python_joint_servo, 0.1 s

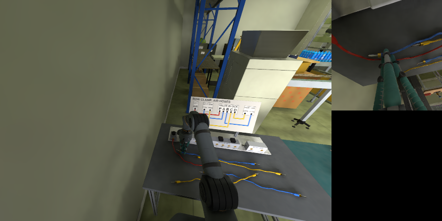R joints -9 -4 66 70 -13 67 -36, 598 134 37, -23 2 -97, 45 -88 -12, 18. Torso joints 855. Base. Camera 26 183 856, 80 14 -58, 17 -99 0
arm.servo_j([-0.156, -0.069, 1.149, 1.228, -0.233, 1.162, -0.628])
arm.gripper.move(0.018)
torso.move(0.855)
base.move(0.000, 0.000, 0.000)

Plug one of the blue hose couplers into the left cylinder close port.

arm.servo_j([-0.177, -0.047, 1.089, 1.300, -0.233, 1.113, -0.418])
arm.gripper.move(0.010)
